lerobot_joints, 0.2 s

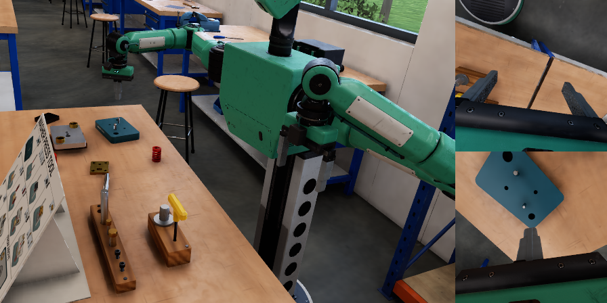R joints 88 108 -88 121 -89 90 -40, 331 -570 1010, 0 0 -100, 81 -59 0, 0. L joints 106 90 -73 132 -67 114 -133, 333 417 1172, 0 0 -100, 0 100 0, 110. Torso joints 653. Base. Camera 970 955 1592, -56 -70 -43, -81 58 11
{"right_j1.pos": 88.4, "right_j2.pos": 108.1, "right_j3.pos": -87.8, "right_j4.pos": 121.4, "right_j5.pos": -89.1, "right_j6.pos": 90.4, "right_j7.pos": -40.3, "right_grip.pos": 0, "left_j1.pos": 105.6, "left_j2.pos": 89.7, "left_j3.pos": -72.8, "left_j4.pos": 131.7, "left_j5.pos": -66.7, "left_j6.pos": 113.9, "left_j7.pos": -133.0, "left_grip.pos": 100, "t1.pos": 652.8, "forward.pos": 0.0, "left.pos": 0.0, "turn_left.pos": 0.0}

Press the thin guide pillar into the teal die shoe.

{"right_j1.pos": 88.5, "right_j2.pos": 108.0, "right_j3.pos": -87.5, "right_j4.pos": 121.5, "right_j5.pos": -89.0, "right_j6.pos": 90.6, "right_j7.pos": -40.2, "right_grip.pos": 0, "left_j1.pos": 105.6, "left_j2.pos": 89.7, "left_j3.pos": -72.8, "left_j4.pos": 131.7, "left_j5.pos": -66.7, "left_j6.pos": 113.9, "left_j7.pos": -133.0, "left_grip.pos": 100, "t1.pos": 652.8, "forward.pos": 0.1, "left.pos": 0.1, "turn_left.pos": 0.0}
